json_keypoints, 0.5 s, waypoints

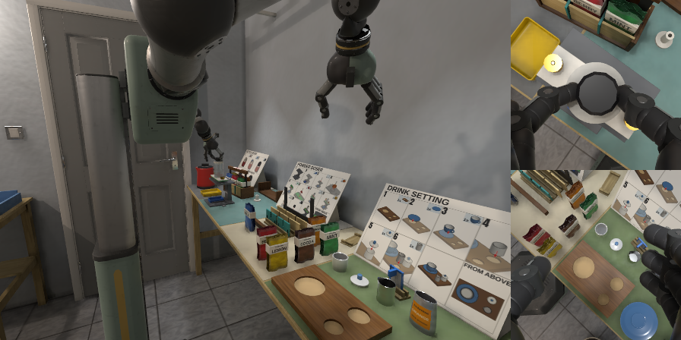R 413 -424 1321, 45 45 -77, 71 -71 0, 79, tips 0 -49 145, 23 47 146, 0 47 147, -23 48 147. L 402 591 1084, 46 29 -84, 52 -85 -1, 26, tips 0 24 144, 23 -77 145, 0 -20 146, -23 -77 145. Base. Camera -33 -860 1296, 42 89 -19, 90 -43 -1
{"right": {"points": [358.9, -478.8, 1413.3, 378.3, -389.4, 1321.2, 448.1, -459.5, 1321.0], "thumb": [0.0, -49.2, 144.9], "index": [23.0, 47.5, 146.5], "middle": [0.0, 47.4, 146.5], "ring": [-23.0, 47.6, 146.6]}, "left": {"points": [347.2, 555.8, 1184.6, 414.5, 570.8, 1083.6, 390.4, 610.3, 1084.1], "thumb": [0.0, 24.3, 143.8], "index": [23.0, -77.4, 145.4], "middle": [0.0, -19.7, 145.5], "ring": [-23.0, -77.4, 144.7]}, "base": [0.0, 0.0, 0.000]}

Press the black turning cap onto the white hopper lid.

{"right": {"points": [360.3, -477.4, 1413.7, 379.4, -388.0, 1321.5, 449.5, -458.3, 1321.3], "thumb": [0.0, -49.0, 144.8], "ring": [-23.0, 47.5, 146.6]}, "left": {"points": [347.4, 556.6, 1182.8, 409.3, 577.6, 1080.9, 392.6, 605.1, 1081.6], "thumb": [0.0, -2.3, 132.4], "index": [23.0, -77.3, 145.4], "middle": [0.0, 21.4, 121.5], "ring": [-23.0, -77.5, 144.6]}}
